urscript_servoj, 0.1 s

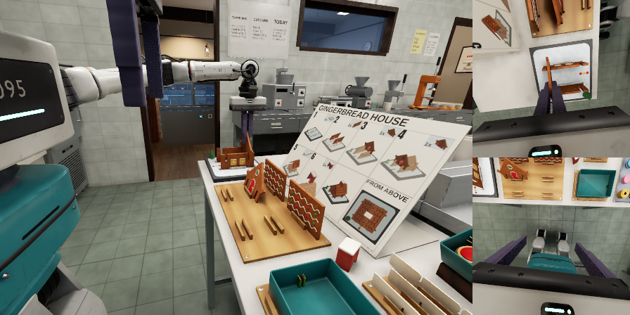R joints 122 5 -73 90 -56 107 -85, 303 36 1173, 0 0 -100, 0 -100 0, 128. L joints 105 51 -105 55 -81 93 -80, 552 479 973, 0 0 -100, -99 -13 0, 6. Torso joints 338. Camera 382 -320 1193, 15 93 -33, 99 -16 2
servoj([2.1372, 0.0865, -1.2813, 1.5628, -0.9810, 1.8645, -1.4908]) # right
rq_move(0) # right
servoj([1.8402, 0.8979, -1.8363, 0.9592, -1.4053, 1.6240, -1.3994]) # left
rq_move(243) # left
set_torso([0.338])

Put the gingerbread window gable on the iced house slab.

servoj([1.8330, 0.9033, -1.8362, 0.9685, -1.4063, 1.6146, -1.3951]) # left
rq_move(244) # left
